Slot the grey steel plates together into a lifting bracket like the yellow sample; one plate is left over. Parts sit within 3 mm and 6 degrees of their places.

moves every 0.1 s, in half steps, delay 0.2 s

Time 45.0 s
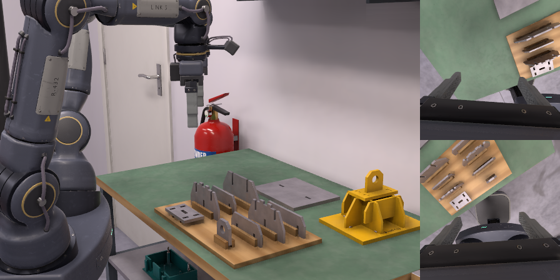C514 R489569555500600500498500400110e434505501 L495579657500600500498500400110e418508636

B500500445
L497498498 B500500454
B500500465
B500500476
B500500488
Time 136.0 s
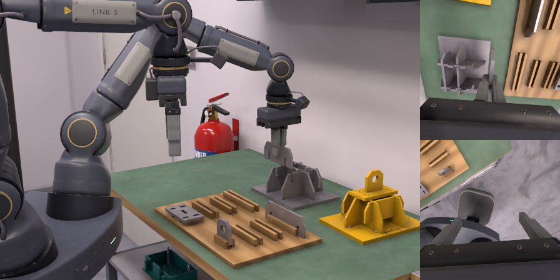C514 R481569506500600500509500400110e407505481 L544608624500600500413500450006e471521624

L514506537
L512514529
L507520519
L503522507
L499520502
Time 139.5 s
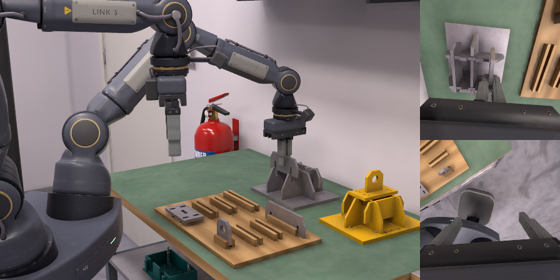C514 R481569506500600500509500400110e407505481 L549620635500600500413500450006e477529628

L498504499
L498504499
L498504499
L496504500
L496502500
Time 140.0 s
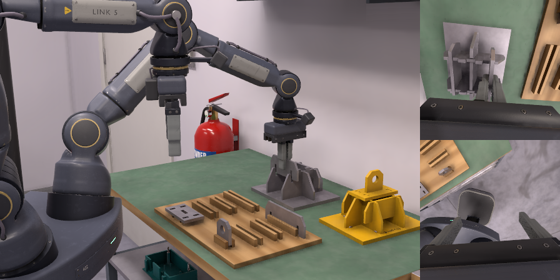C514 R481569506500600500509500400110e407505481 L549622635500600500413500450006e478530628

L498500499
hold
hold
hold
hold
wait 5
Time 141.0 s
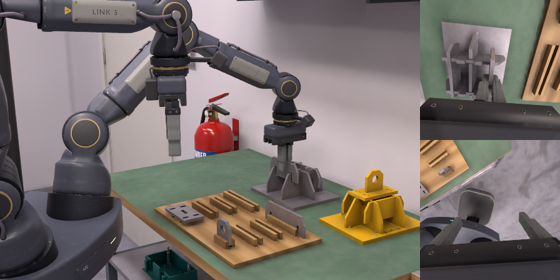C514 R481569506500600500509500400110e407505481 L549623635500600500413500450006e479530628

L497496501
L496498500
L496498500
L497498501
L497500501
L498502499
L497504498
L498506499
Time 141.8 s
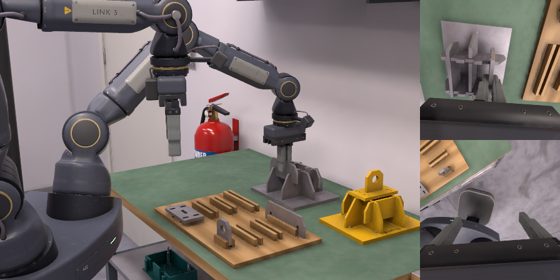C514 R481569506500600500509500400110e407505481 L549624636500600500413500450006e479530628

L498506499
L498506499
L497508498
L497508498
L498506499
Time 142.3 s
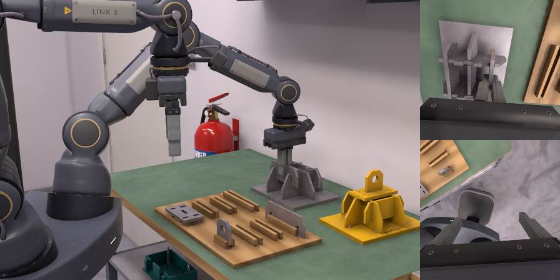C514 R481569506500600500509500400110e407505481 L549626636500600500413500450006e480531628

L498506499
L498506499
L496506500
L497506501
L498504499
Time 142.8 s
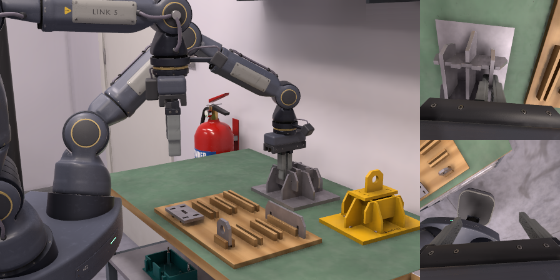C514 R481569506500600500509500400110e407505481 L549629635500600500413500450006e481532628

L498500499
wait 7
L498496499
hold
hold
hold
L498498499500500500515
hold
hold
hold
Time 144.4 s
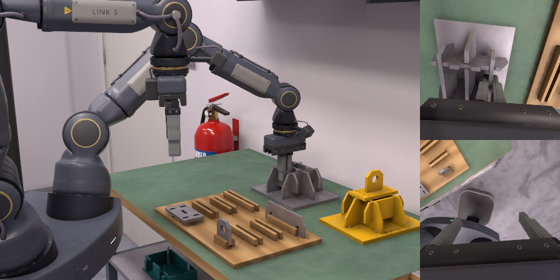C514 R481569506500600500509500400110e407505481 L549630636500600500413500450006e481533628

hold
hold
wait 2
L496490500
L496482500
L497472498
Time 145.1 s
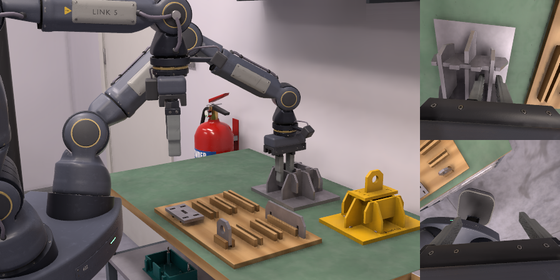C514 R481569506500600500509500400110e407505481 L549630636500600500413500450021e481533628

L498468499
L498464499
L497460498
L492456495
L482458491
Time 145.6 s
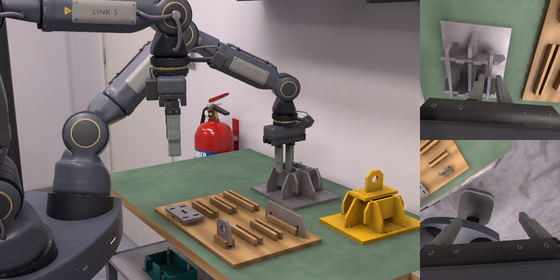C514 R481569506500600500509500400110e407505481 L549623635500600500413500450021e479530628

L470468484
L460478477
L455488474
L450494471
L448498470
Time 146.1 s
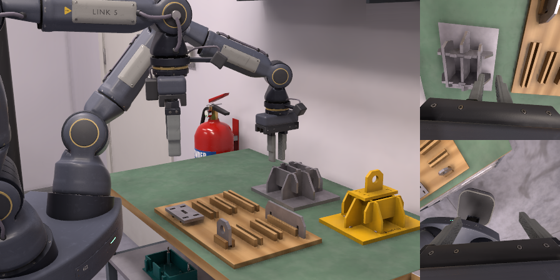C514 R481569506500600500509500400110e407505481 L542614632500600500413500450021e472524627

L445498470500500500540
L444500469500500500540
L444500469500500500540
L445498468500500500540
L443498467500500500540
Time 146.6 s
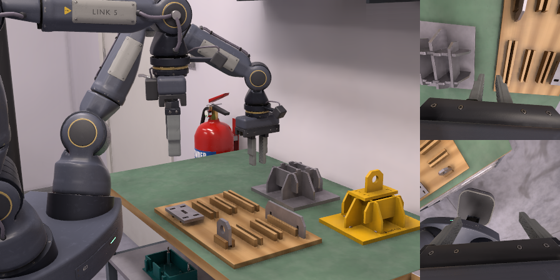C514 R481569506500600500509500400110e407505481 L528615623500600500413500450021e462516626

L442498468499500502536
L440498467
L441498466
L441498466500500500500
L442498468
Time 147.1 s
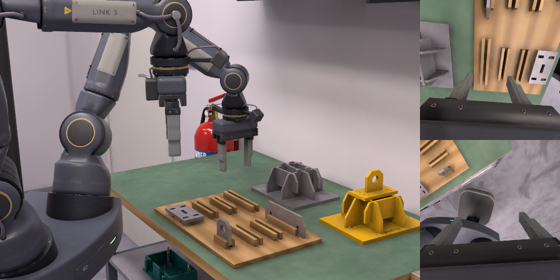C514 R481569506500600500509500400110e407505481 L513614614500600500413500450066e451511625

L440498467
L440498467
L442498468
L443498467
L445498468
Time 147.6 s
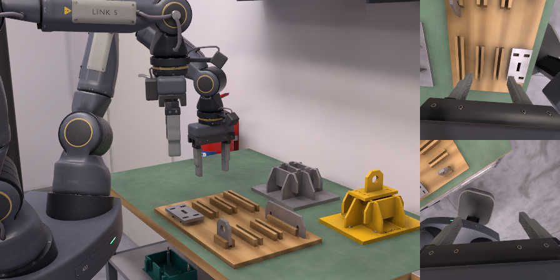C514 R481569506500600500509500400110e407505481 L498614605500600500413500450066e440508626

L446502469
L451508472
L458520476
L467532484
L480540490
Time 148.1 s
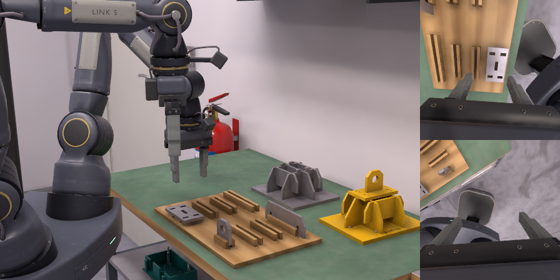C514 R481569506500600500509500400110e407505481 L484616597500600500413500450066e432507627

L493542496
L498542499
L498540499
L497534501
L497530501
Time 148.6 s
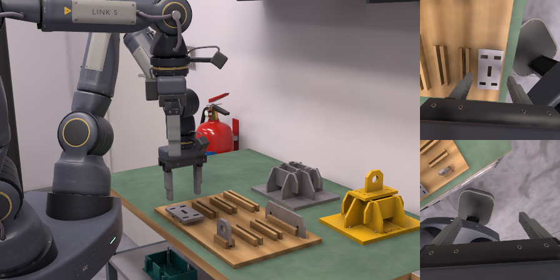C514 R481569506500600500509500400110e407505481 L481627595500600500413500450066e440507625

L497524501
L498520499
L498510499
L497502501
hold
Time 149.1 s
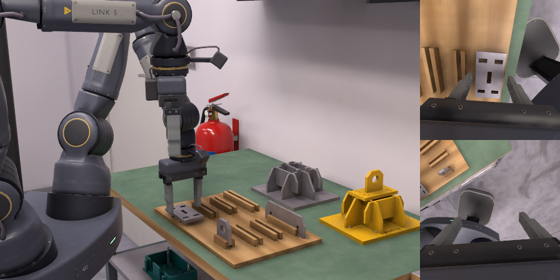C514 R481569506500600500509500400110e407505481 L481634595500600500413500450066e449509622

hold
hold
L498500499
hold
hold
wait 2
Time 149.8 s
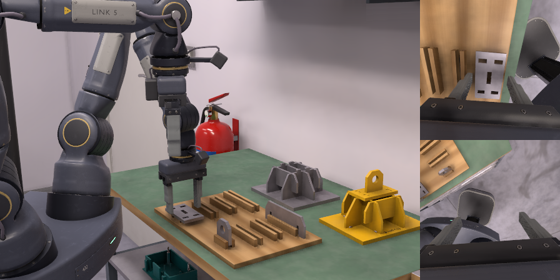C514 R481569506500600500509500400110e407505481 L481634595500600500413500450066e450509622

hold
L499502502
L499508502
L499512502
L499512502
L498510503500498500500
L499510502
hold
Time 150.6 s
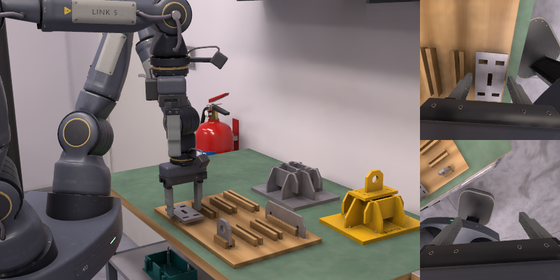C514 R481569506500600500509500400110e407505481 L481637595500600500413500450066e452510621

hold
L497498501
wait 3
L497500501
L499502502
hold
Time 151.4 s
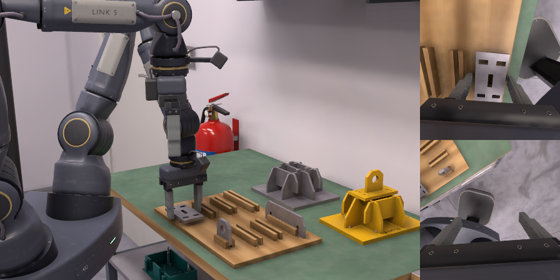C514 R481569506500600500509500400110e407505481 L481638596500600500414500449066e454511621

hold
L498498499
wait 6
L498498499501500498494
L498498499501500498460
L498500499500500500460
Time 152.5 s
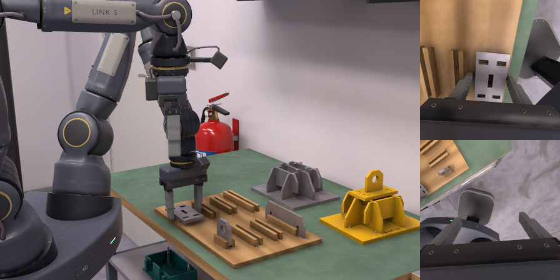C514 R481569506500600500509500400110e407505481 L481638596500600500414500449066e454511621

L498500499500500500460
hold
L497498501500500500460
L497498501500500500490
L497498501500500500490
